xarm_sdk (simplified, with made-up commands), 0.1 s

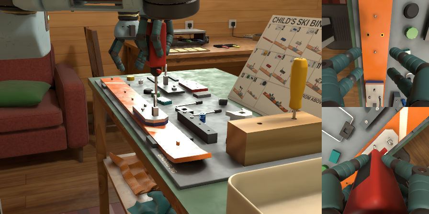R 373 -136 1013, 0 0 -100, -70 -71 0, 16, tips 19 -16 129, 19 16 129, -19 18 130, -19 -19 130. L 355 59 943, 0 0 -100, 100 0 0, 40, tips 19 28 131, 19 -28 131, -19 -28 131, -19 28 131. Base. Camera 89 -955 1140, 32 90 -30, 94 -34 0
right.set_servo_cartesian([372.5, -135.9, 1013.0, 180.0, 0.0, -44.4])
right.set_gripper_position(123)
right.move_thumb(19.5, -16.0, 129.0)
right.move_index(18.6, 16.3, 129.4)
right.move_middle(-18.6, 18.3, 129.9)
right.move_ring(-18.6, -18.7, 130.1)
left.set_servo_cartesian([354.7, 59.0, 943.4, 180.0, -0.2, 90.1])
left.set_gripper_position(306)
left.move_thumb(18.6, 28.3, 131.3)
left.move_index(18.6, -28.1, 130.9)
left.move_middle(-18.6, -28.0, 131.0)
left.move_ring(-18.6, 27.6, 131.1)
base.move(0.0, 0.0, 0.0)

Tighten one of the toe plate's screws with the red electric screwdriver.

right.set_servo_cartesian([371.5, -135.9, 1009.6, 179.9, 0.0, -44.4])
right.set_gripper_position(11)
right.move_thumb(18.4, 6.1, 117.9)
right.move_index(20.6, -20.7, 105.4)
right.move_middle(-17.6, -21.5, 103.0)
right.move_ring(-17.6, 22.3, 102.2)
left.set_servo_cartesian([354.5, 59.0, 943.4, 180.0, -0.2, 90.1])
left.move_thumb(18.6, 27.6, 131.5)
left.move_index(18.6, -27.7, 131.3)
left.move_middle(-18.6, -28.5, 131.3)
left.move_ring(-18.6, 28.0, 131.2)
base.move(0.0, 0.1, 0.0)
